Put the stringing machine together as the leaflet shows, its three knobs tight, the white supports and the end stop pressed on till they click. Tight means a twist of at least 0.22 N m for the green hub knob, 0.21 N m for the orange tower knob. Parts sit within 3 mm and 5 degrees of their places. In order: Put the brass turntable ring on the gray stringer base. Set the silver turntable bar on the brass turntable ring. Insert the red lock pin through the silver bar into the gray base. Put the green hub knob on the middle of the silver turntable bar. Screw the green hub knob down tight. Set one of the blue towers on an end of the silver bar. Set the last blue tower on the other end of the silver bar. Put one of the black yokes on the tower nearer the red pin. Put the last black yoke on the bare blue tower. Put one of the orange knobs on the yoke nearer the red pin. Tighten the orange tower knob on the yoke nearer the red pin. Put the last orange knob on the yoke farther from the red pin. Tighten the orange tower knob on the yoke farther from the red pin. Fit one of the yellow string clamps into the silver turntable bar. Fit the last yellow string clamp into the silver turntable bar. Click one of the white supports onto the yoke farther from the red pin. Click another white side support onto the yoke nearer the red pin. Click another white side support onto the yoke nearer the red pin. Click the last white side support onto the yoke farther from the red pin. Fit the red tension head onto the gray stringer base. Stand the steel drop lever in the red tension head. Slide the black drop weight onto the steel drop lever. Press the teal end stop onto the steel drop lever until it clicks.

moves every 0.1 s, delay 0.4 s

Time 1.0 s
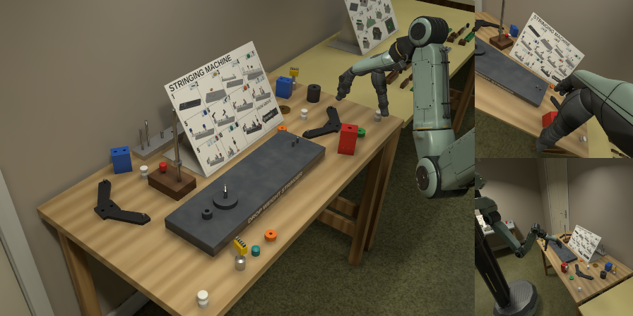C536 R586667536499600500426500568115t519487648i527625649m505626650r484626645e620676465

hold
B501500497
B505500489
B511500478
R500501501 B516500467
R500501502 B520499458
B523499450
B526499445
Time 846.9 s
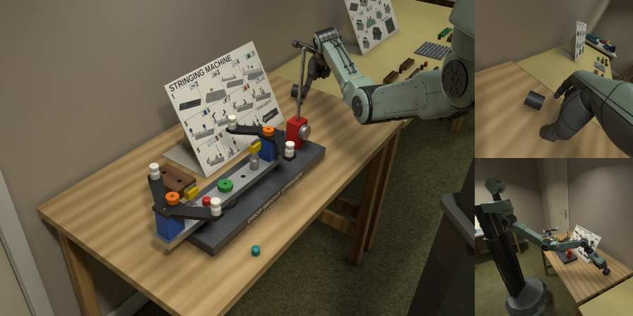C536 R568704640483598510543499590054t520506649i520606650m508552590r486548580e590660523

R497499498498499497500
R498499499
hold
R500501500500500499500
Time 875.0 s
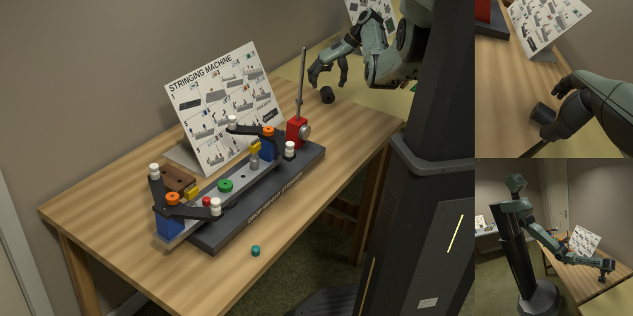C536 R585711650499600499400499499078t519509649i531606650m508607650r487548580e609661571

R499514500t501512499i500494499m500493499r500501497
R499512500500499499500t500501500i500499500m500499500r499500500
R500509500r500500501
R500506500m500503500
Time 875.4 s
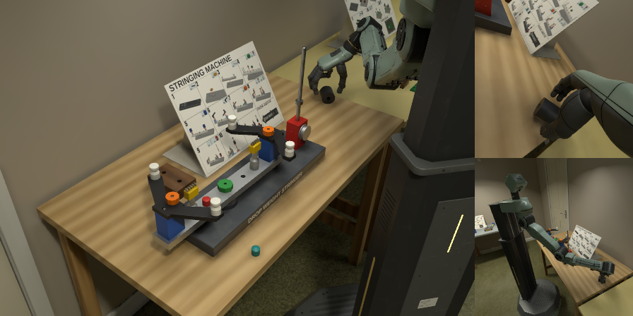C536 R586718650499600499400499499070t519511649i530601650m508600650r487548580e609661571

R500504499
hold
hold
hold
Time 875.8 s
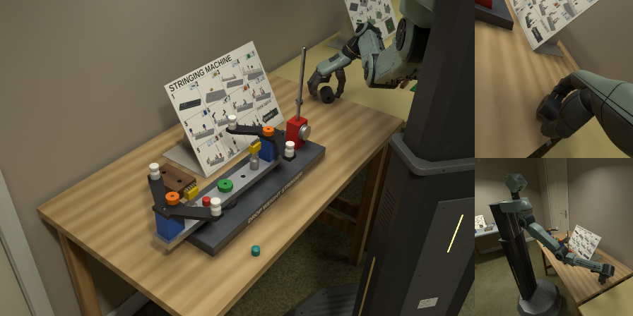C536 R585723650500600499400500498067t519513649i531599650m508599650r487548580e608661571

hold
R500500501
R500501501
hold
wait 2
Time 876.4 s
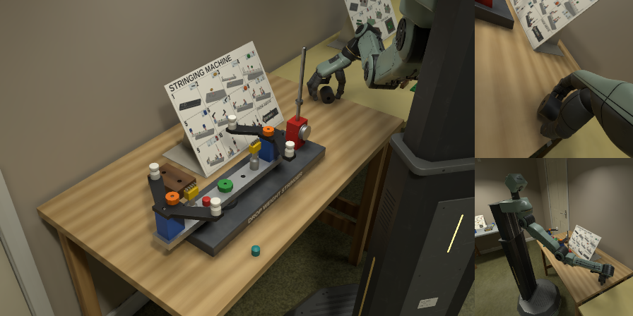C536 R585724650500600499400500498067t519513649i531600650m508599650r487548580e608661571

Rt502517500i497489500m497490501
Rt503518500i499493502m495493503
Ri500485498m498485496
Rt499495500i502485498m501485496
Rt501506499i501485497m502486495
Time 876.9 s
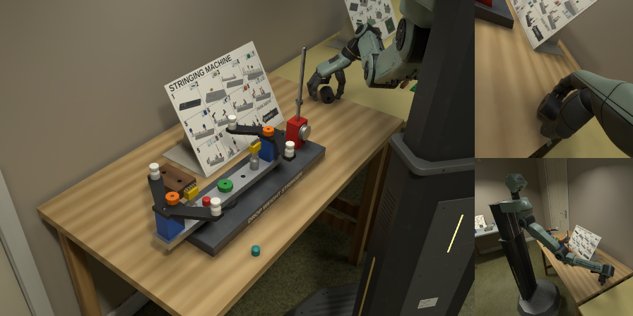C536 R585724650500600499400500498066t519513649i530599650m508599650r487548580e608660571

Rt501512498i500485496m501486494
Ri500485495m501486494
hold
R501499500i498486495m500487494
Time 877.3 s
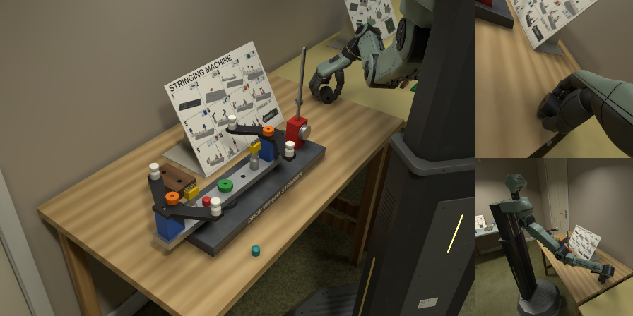C536 R585724650500600499400500498040t521525649i530584650m505585648r487548580e608660571

hold
hold
Ri496491499m499489497
Ri496487495m499487493
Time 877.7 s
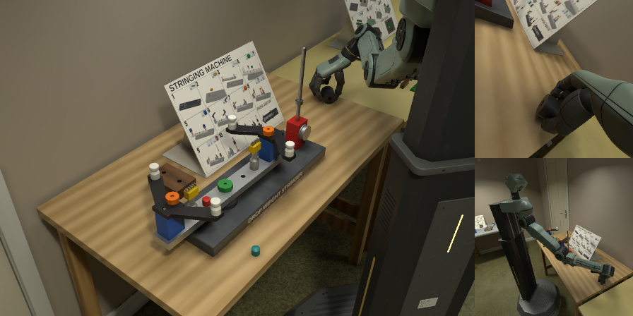C536 R585724650500600499400500498038t522521650i533578648m507579647r487548580e608660571

Rm500487493
Ri498487495
Rt500518498m501489495
Rt499518498i499489497
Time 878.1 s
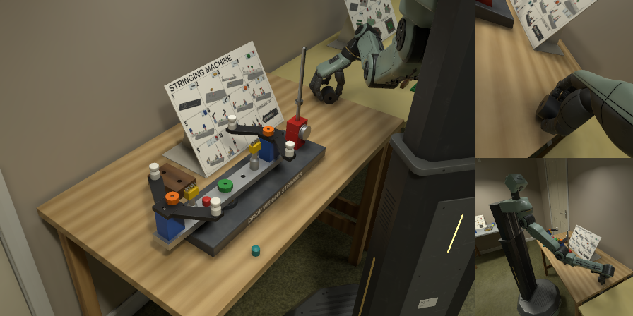C536 R585724650500600499400500498038t522521650i531578649m506578646r487548580e608660571

hold
hold
hold
hold
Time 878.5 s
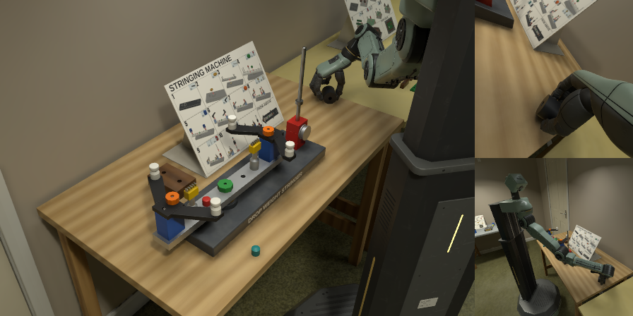C536 R586724650500600499400500498038t522519650i528577648m506576645r487548580e608660571

hold
R500498500
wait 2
Rt498519497i501500501m502503503r500500499
Rt500533492i501494499m502497501r500500496
Rt502542487i499486495m501489496
Rt503536489i498481494m500482493r500500496
Rt503536489i498479493m499480492r500500497
Rr500500497
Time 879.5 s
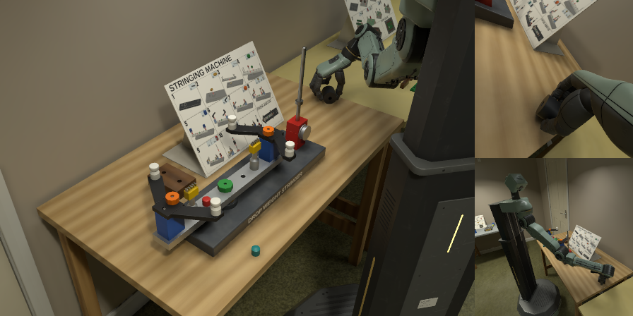C536 R586724650500600499400500498037t521523649i530580650m507580648r487549579e609660571

Rr500500497
Rt504536489r500501497
Rr500501497
hold
